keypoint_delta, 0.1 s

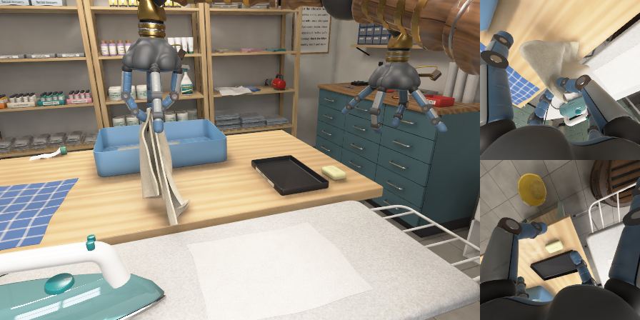R 432 242 928, 0 100 0, -78 0 -62, 75, tips 0 -47 179, 146 0 157, 0 47 179, -146 0 157. L -213 170 778, -8 100 -3, 95 8 31, 6, tips 0 3 175, 116 0 177, 0 -22 177, -116 0 177. Camera 424, -1 35 94, 100 2 0

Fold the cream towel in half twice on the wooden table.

R500500500504500503496500497t500500500i500500501m500500500r500500500 L477473497482498496493497499t500484489i500500500m500527483r500500500
